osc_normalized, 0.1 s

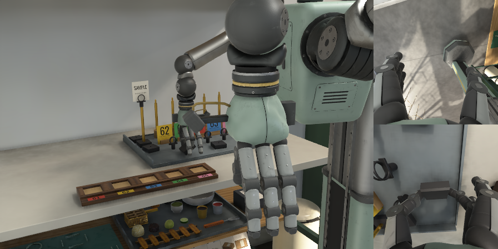R 295 -499 44, 2 1 -100, -27 96 0, 47, tips 0 -33 145, 23 78 145, 0 32 147, -23 79 144. L 332 449 284, 0 0 -100, 0 -100 0, 126, tips 0 76 145, 23 -74 147, 0 -74 147, -23 -74 147. Base. Camera 489 926 527, -13 -95 -27, -99 14 -3

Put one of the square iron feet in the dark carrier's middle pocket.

[0.001, 0.000, -0.002, -0.020, 0.069, 0.000, 0.50, 0.000, 0.000, 0.000, 0.000, 0.000, 0.000, 0.000, 0.000, 0.000, 0.000, 0.000, 0.000, 0.000, 0.000, 0.000, 0.000, 0.000, 0.000, -1.00, 0.000, 0.000, 0.000, 0.000, 0.000, 0.000, 0.000, 0.000, 0.000, 0.000, 0.000, 0.000, 0.000, 0.000, 0.000]
